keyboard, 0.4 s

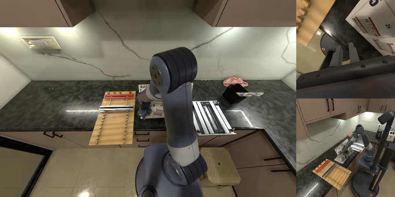R -22 669 357, -1 100 -3, 50 3 87, 19. Base. Head 0 52. Camera 786, 0 78 62, 100 0 0

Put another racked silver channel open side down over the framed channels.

> a88 f9 w30 i1 q13 l1
